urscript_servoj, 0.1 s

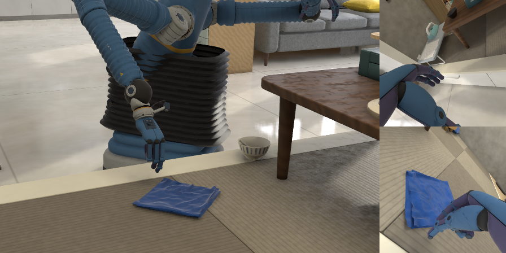R joints 69 121 -82 96 86 -17 39, 365 -1008 65, 1 0 -100, 70 -71 1, 6, tips 18 27 144, 15 61 142, 6 35 81, -9 32 70. L joints 120 21 -58 113 62 -116 76, 703 -28 426, 0 0 -100, -100 0 0, 116, tips 15 27 139, 23 -111 142, 6 -111 142, -10 -112 137. Torso joints 9. Camera 992 -2520 749, -31 90 -32, 94 33 2
servoj([1.2125, 2.1078, -1.4358, 1.6770, 1.5049, -0.3003, 0.6760]) # right
rq_move(242) # right
set_thumb([0.018, 0.027, 0.144]) # right
set_index([0.015, 0.061, 0.142]) # right
set_middle([0.006, 0.035, 0.081]) # right
set_ring([-0.009, 0.032, 0.070]) # right
servoj([2.1020, 0.3716, -1.0089, 1.9806, 1.0837, -2.0262, 1.3229]) # left
rq_move(0) # left
set_thumb([0.015, 0.027, 0.139]) # left
set_index([0.023, -0.111, 0.142]) # left
set_middle([0.006, -0.111, 0.142]) # left
set_ring([-0.010, -0.112, 0.137]) # left
set_torso([0.009])

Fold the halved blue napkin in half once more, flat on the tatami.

servoj([1.2189, 2.1028, -1.4355, 1.6703, 1.5404, -0.3011, 0.6244]) # right
rq_move(244) # right
set_thumb([0.016, 0.020, 0.142]) # right
set_middle([0.005, 0.034, 0.083]) # right
set_ring([-0.009, 0.031, 0.070]) # right
